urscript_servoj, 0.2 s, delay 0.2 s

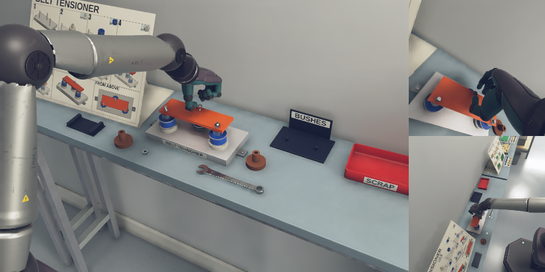R joints -5 29 -7 85 2 29 2, 661 3 970, -2 -1 -100, 100 -7 -2, 9, tips 18 30 106, 18 64 107, 6 43 74, -10 40 66, -21 39 59. Torso joints 606. Base. Camera -100 -523 1641, 64 43 -64, 52 -85 -6
servoj([-0.0882, 0.5143, -0.1308, 1.4904, 0.0353, 0.5134, 0.0408])
rq_move(231)
set_thumb([0.018, 0.030, 0.106])
set_index([0.018, 0.064, 0.107])
set_middle([0.006, 0.043, 0.074])
set_ring([-0.010, 0.040, 0.066])
set_little([-0.021, 0.039, 0.059])
set_torso([0.606])
set_base([0.000, 0.000, 0.0000])

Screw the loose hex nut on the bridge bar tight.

servoj([0.4372, 0.6680, 0.4569, 1.2994, 0.2645, 0.7990, -0.9911])
rq_move(229)
set_thumb([0.017, 0.030, 0.106])
set_index([0.017, 0.064, 0.107])
set_middle([0.006, 0.044, 0.074])
set_little([-0.022, 0.039, 0.059])
set_base([0.000, 0.000, -0.0001])
